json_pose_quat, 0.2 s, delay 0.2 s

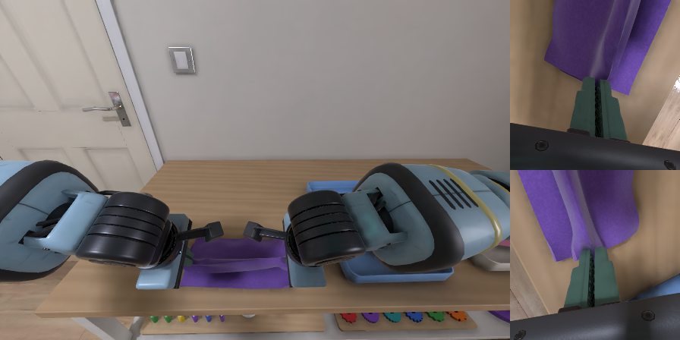R 460 -78 824, 38 1 -93, 93 1 38, 3. L 458 148 822, 37 0 -93, -93 -1 -37, 3. Base. Head 0 32. Camera 247 0 1182, 85 0 -53, 0 -100 0
{"right": {"position": [0.460, -0.078, 0.824], "rotation": [0.133, 0.689, 0.699, 0.137], "gripper": 0.003}, "left": {"position": [0.458, 0.148, 0.822], "rotation": [0.133, -0.699, 0.689, -0.136], "gripper": 0.003}, "base": [0.000, 0.000, 0.000], "head": [0.000, 0.559]}

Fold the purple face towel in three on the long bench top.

{"right": {"position": [0.457, -0.079, 0.821], "gripper": 0.002}, "left": {"position": [0.455, 0.148, 0.818], "rotation": [0.136, -0.699, 0.690, -0.133], "gripper": 0.000}}
